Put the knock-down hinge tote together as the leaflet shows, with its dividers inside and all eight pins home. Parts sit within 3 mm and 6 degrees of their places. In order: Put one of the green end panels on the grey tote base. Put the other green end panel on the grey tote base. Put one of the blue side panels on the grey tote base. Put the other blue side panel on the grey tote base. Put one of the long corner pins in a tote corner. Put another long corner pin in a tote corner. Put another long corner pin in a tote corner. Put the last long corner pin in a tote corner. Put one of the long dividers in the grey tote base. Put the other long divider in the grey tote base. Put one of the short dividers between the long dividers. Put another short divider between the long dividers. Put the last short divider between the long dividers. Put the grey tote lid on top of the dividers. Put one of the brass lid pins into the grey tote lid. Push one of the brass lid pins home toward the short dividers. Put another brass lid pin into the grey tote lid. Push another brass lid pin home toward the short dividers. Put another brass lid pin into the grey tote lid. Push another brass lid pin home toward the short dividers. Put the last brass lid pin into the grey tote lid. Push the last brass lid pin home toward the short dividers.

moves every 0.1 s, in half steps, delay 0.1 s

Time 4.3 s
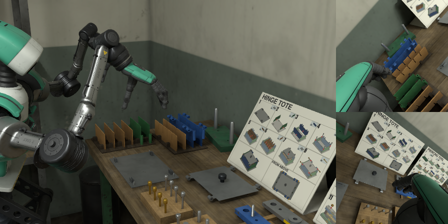C518 R478588547500600500599500515096t515488623i521606624m504606625r487607622l472604602e430601490 L443596665500600500401500485096t515512623i521394624m504394625r487393622l472396602e381610705

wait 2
Ri501500500r500489501l500498501
Ri502500500m501500500r500458494l502476507
Rm502500500r502436467l506446496
Rr503449447l507439468
Ri501500500r502476456l505460455
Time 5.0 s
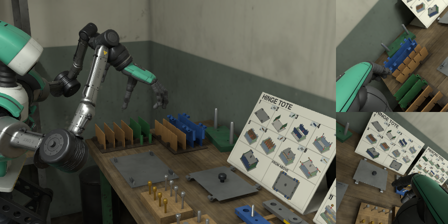C518 R478588547500600500599500515096t515488623i523605624m505606625r488563614l474578609e430601490 L443596665500600500401500485096t515512623i521394624m504394625r487393622l472396602e381610705

Rl501489465
Rl500501483
Rr500500498l500501494
Rr500501496l501500497 B500498504
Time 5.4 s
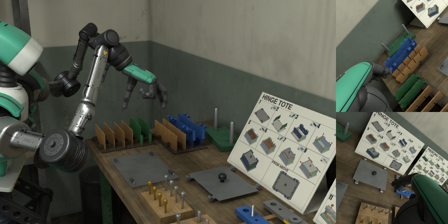C518 R478588547500600500599500515096t515488623i524605624m506606625r490539570l478539563e430601490 L443596665500600500401500485096t515512623i521394624m504394625r487393622l472396602e381610705

B501494515
Rr500500498 B503489530
Rr500500499 B505483544
B507478556
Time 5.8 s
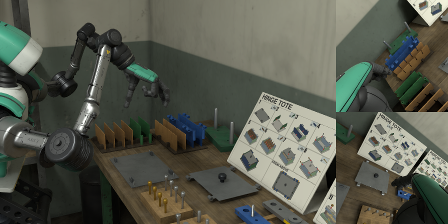C518 R480587551500600500598499519096t515488623i524605624m506606625r490540567l479539560e435601492 L439596668500600500402500481096t515512623i521394624m504394625r487393622l472396602e376610704

B508475565
B508474571
B508473573
B508473572
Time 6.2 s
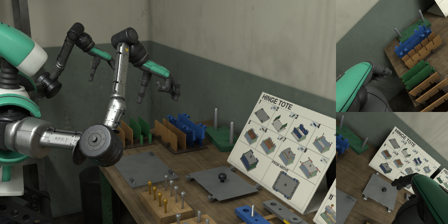C518 R489588566500600501593500537096t515488623i524605624m506606625r490540566l479539560e455601500 L427596674499600500407500463096t515512623i521394624m504394625r487393622l472396602e358610698

B508474567
B507477559
B505482548
B503487534
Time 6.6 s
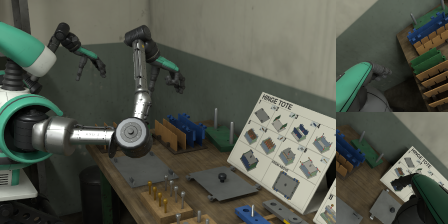C518 R494588585500600501584500555096t515488623i524605624m506606625r490540566l479539560e474601514 L413596678500600500416500446096t515512623i521394624m504394625r487393622l472396602e340610688

B502493519
R496498501
hold
hold
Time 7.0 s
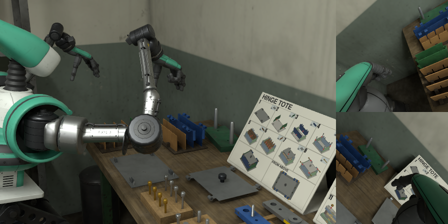C518 R495588592500600501580500560096t515488623i524605624m506606625r490540566l479539560e480601519 L407596679500600500420500440096t515512623i521394624m504394625r487393622l472396602e334610684

L499498498
hold
hold
hold
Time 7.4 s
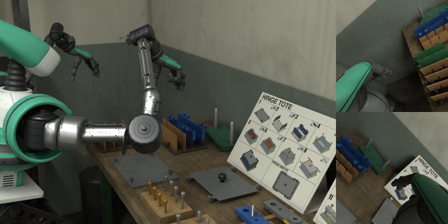C518 R495588592500600501580500560096t515488623i524605624m506606625r490540566l479539560e480601519 L407596679499600500420500440096t515512623i521394624m504394625r487393622l472396602e334610684

hold
R490512523500502500500t500505501i500491501m500494500e501492502 L474510511t500495501i500505501m500506500r500506500l500504502e443490494
R481524546t500511501i500486501m500489500e501482504 L450520523500502500500t500489501i500511501m500511500r500511500l500508504e384474483
R476524550499504498500t500511501i500486500m500488500e500482508 L443520525t500489501i500512501m500512500r500512500l500508504e373464473
R480520540t500512500i500489500m500488500e501486510 L451516519t500488500i500512500m500512500r500512500e387452463
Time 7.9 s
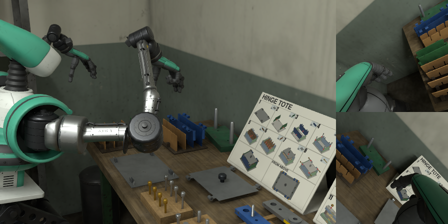C518 R493591596500600500581500559091t515493624i524597626m506601625r490540566l479539560e480599520 L403598681499600500420500440092t515507624i521400625m504399625r488399622l472400604e322607683

R484518535502502499500t500512500i500488500m500488500e501488510 L464512513500504500500t500488500i500511500m500512500r500512500l501506503e385422447
R488518534502502499500t500513500i500487500m500488500e499488511 L466512513t500488500i500511500m500512500r500512500l501510503e383398425
R485520539502504499500t500513500i500488500m501488500e500484515 L461512516t500487500i500511500m500512500r500512500l500514502e400404417
R474532560502504499500t500511500i500488500m501488500e500486533 L443522525t500489500i500512500m500512500r500512500l500514501e409424406
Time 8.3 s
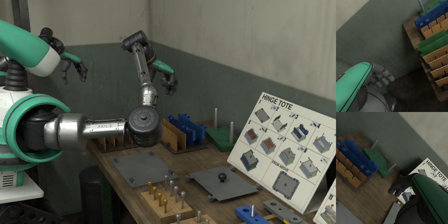C518 R489595605501600500582499557060t515508624i524581625m506585625r490540566l479539560e480596522 L394601685499600501418499442062t515492624i521415626m504415625r488414622l473409608e298592672

R467542581502506499500t500510500i500493500m500488500e498496556 L427526536499502498500t500490500i500512500m500512500r500511500l500511500e421452403
R462546591501506498500t500509500i500495500m500490500 L434522532t500492500i500506500m500505500r500505500l500504500
R462550591501506498500t500508500i500497500m500495500 L454518522499502498500t500498500i500504500m500504500r500504500l500504500
R464548590502506499500t500503500m500497500 L478508510t500497500l500504500
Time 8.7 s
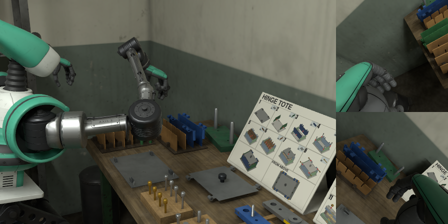C518 R483603620502600501584498554034t515521624i524570625m506571625r490540566l479539560e479595533 L380606691500600500418500443036t515479624i521429626m504428625r488428622l473424609e282581653

R465550590502506499500t500499500i500499500 Lt500495499i500505499m500503499
R464548590501506498500t500506499i500496499m500495499r500500499l500500499 L500500500t500499500i500501500m500501500l500501500
R462548591501506498500t500502500i500499500m500499500e469504578 Lt500499500i500499500l500501500
R462548591501508498500t500506499i500497499m500497499e464504576 Lt500501500
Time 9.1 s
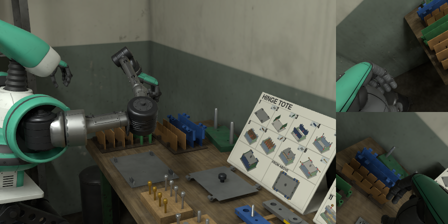C518 R475614640502600501586497550028t515525624i524567625m506567625r490540566l479539560e475597550 L378607692500600500417500444029t515475624i521432625m504431625r488429622l472427609e280581650

R464548590501508498500t500499500i500502500m500502500e456506578
R464550590501506498500e450510577
R463550588503506497500i500502501e444510572
R465556579504506499500e446504564
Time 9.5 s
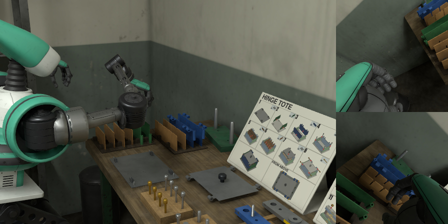C518 R467624659504600501589496546024t515528624i524567625m506567625r490540566l479539559e465598568 L378607692500600500417500444031t515476624i521430625m504430625r488429622l472428609e280581650

R470558566502506499500e451490550
R482552544e467488531
R491538523503502497500e483498515
R498520507502502499500
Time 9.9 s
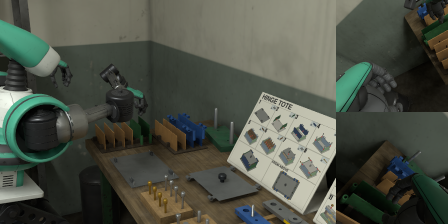C518 R461636673504600501591495542026t515527624i524567626m506567625r490540566l479539559e455597579 L378607692500600500417500444031t515476624i521430625m504430625r488429622l472428609e280581650

R500506500
hold
hold
R502518501502500499500
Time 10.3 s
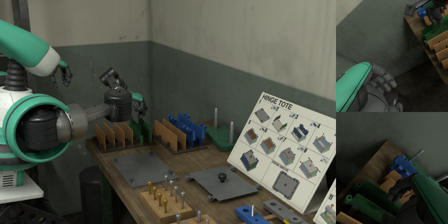C518 R460639674505600502591495541026t515527624i524567626m506567625r490540566l479539559e454598580 L378607692500600500417500444031t515476624i521430625m504430625r488429622l472428609e280580650

R504536501
R502540501
R502532499t500502500i500496499m500498500
R500520500t500507501i500494500m500492501
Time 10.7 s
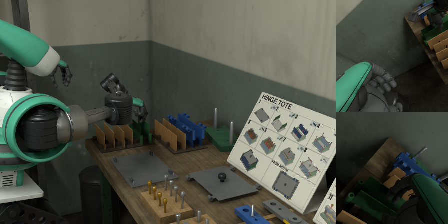C518 R461645675505600503591494541025t515527624i524567626m506567624r490540566l479539559e454601579 L378607692500600500417500444031t515476624i521430625m504430625r488429622l472428609e280580650

R499520498t500504500m500497501
Rt500504500i500496500m500496500
Rt500505500i500494500m500494500
Rt500504500m500495500
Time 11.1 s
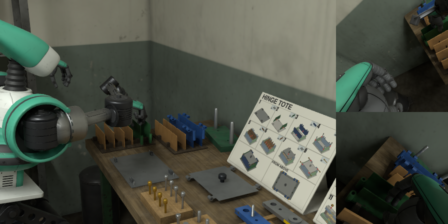C518 R461648675505600503591494541014t515532624i524561625m506561625r490540566l479539559e454602579 L378608692500600500417500444031t515476624i521430625m504430625r488429622l472428609e280581650

Rt500504500i500495500m500496500
Rt500505500i500494500m500495500
R500500500t500505500i500494500m500495500
Rt500505500m500495500
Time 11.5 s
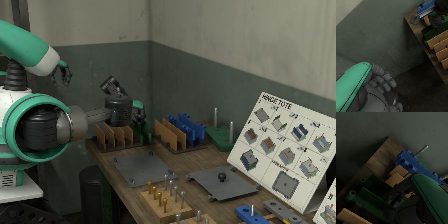C518 R461647674505600503591494541003t515537625i524554626m506555625r490540566l479539559e454602579 L378607692500600500417500444031t515476624i521430625m504430625r488429622l472428609e280580650

Rt500502499m500499499
Rt501508497i499496498m500498498r500500499l500500499
Rt501515494i498493497m499495497r500500497l501500497
Rt502518493i498492496m499494497
R500494500t502516494r500500497
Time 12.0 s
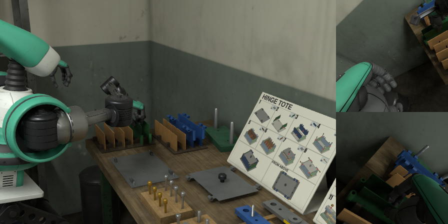C518 R461648675505600503591495541000t515539624i524552626m506552624r490540564l479539557e454602579 L378607692500600500417500444031t515476624i521430625m504430625r488429622l472428609e280580650

R500472500t502516494i497491496m500494497r500500497l501501498
R500442500l501500498
R499414498r500500497l500500498e498444501
R499398496500498500500r500501497l500500498e498428494
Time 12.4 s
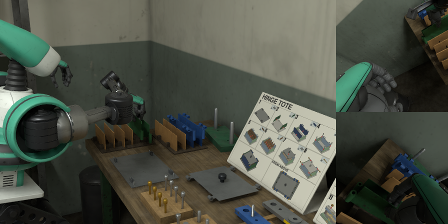C518 R461640675505600503591495541000t515540624i523552625m507552624r490540561l479540555e454600579 L378607692500600500417500444031t515476624i521430625m504430625r488429622l472428609e280581650

R503400481500492500500
R509418463500484500500r500501498l500501498
R515452440500474500500
R519482423502466499500
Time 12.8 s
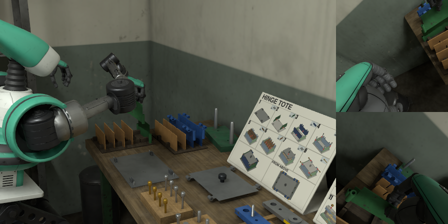C518 R462621670505600504587494549000t515540624i523552625m507552624r490541558l479540552e458588575 L377607692500600500417500444031t515476624i521430625m504430625r488429622l472428609e280580650

R521500414502462499500r500501499l500501499
R519502412500462500500
R517502415500462500500
R518500417500462500500r499501499
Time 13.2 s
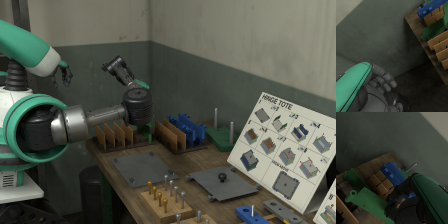C518 R466621652505600506571492570000t515540624i523552625m507552624r490541557l478541551e473591555 L378607692500600500417500444031t515476624i521430625m504430625r488429622l472428609e280581650

R520502416501462502500
R519502414501462502500
R521500414500462500500
R521500414500460500500e503514392
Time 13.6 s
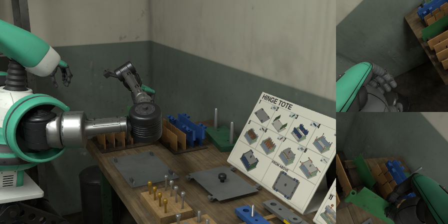C518 R471621634503600508549492587000t515540624i523552625m507552624r490542556l478541551e479596532 L378607692500600500417500444031t515476624i521430625m504430625r488429622l472428609e280581650

R520500416500460500500e495510394
R520500416501462502500
R519500414501462502500
R519502414500462500500t501516494i499492497m499493497r500501499
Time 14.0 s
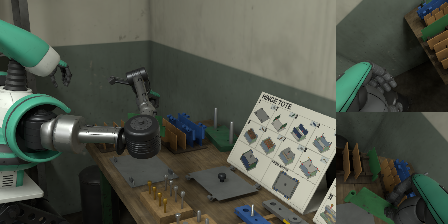C518 R475622616501600509523491597000t515540624i523552625m507552624r490542556l478541551e479599510 L378607692500600500417500444031t515476624i521430625m504430625r488429622l472428609e280581650

R519502414500462500500
R519502414501462502500
R520502416501462502500
R521502416500462500500
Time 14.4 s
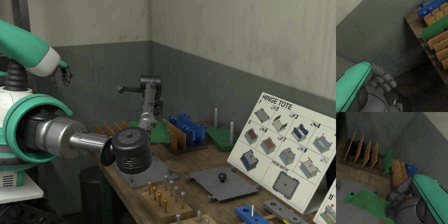C518 R479622598499600510495490599000t515540624i524551625m507552625r490543556l478541551e473601492 L378607692500600500417500444031t515476624i521430625m504430625r488429622l472428609e280581650

R521502414500460500500
R520506416501462502500
R518524427501466502500
R513546441498472501500
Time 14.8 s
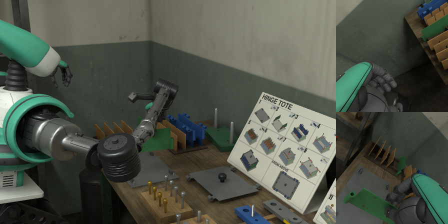C518 R483624581496599510468489594000t515540624i524551625m507552625r490543556l478541551e466601481 L378607692500600500417500444031t515476624i521430625m504430625r488429622l472428609e280581650

R507566465498484501500
R503574489
R500564500
R498544501
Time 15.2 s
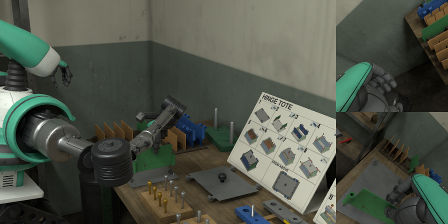C518 R485638575495599509459490591000t515540624i524551625m507553625r490543556l478541551e462602476 L378607692500600500417500444031t515476624i521430625m504430625r488429622l472428609e280581650

R498520501
R500504500
hold
hold
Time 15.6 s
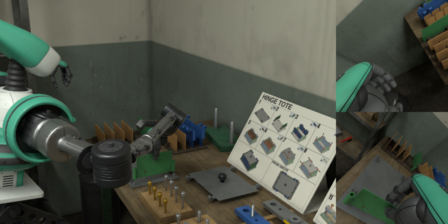C518 R485642575495599509459490591000t515540624i524551625m507553625r490543556l478541551e462603476 L378607692500600500417500444031t515476624i521430625m504430625r488429622l472428609e280581650

R498500499502506499500
R493502498503510497500
R495506497505510497500t503516494m499492495
R498510499503506497500
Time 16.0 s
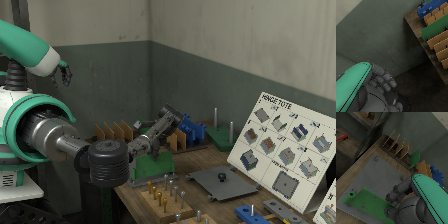C518 R484643575497599511463489592000t515540624i524551625m507553625r490543556l478541551e461602474 L378607692500600500417500444031t515476624i521430625m504430625r488429622l472428609e280581650

R499514498
R498518501
R500516500
R500514500
